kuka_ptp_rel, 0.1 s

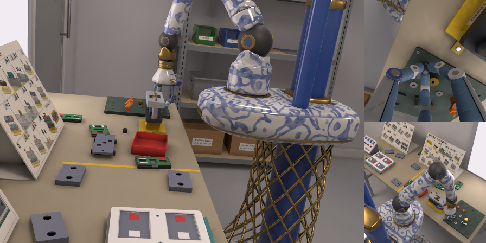R joints 46 34 5 132 -12 14 -27, 307 -220 28, 0 0 -100, 100 -6 0, 10, tips 0 -12 147, 12 7 148, -11 6 147. Torso joints 577. Base. Camera 570 1261 426, -22 -93 -29, -97 20 12

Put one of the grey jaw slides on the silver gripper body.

PTP_REL {A1 0.58, A2 -1.65, A3 0.65, A4 0.23, A5 0.33, A6 1.46, A7 -0.34}
GRIP(0.0)
SET_thumb({thumb_x 0.0, thumb_y 3.4, thumb_z -1.6})
SET_index({index_x -4.0, index_y -2.3, index_z -2.4})
SET_middle({middle_x 4.3, middle_y -2.4, middle_z -2.7})
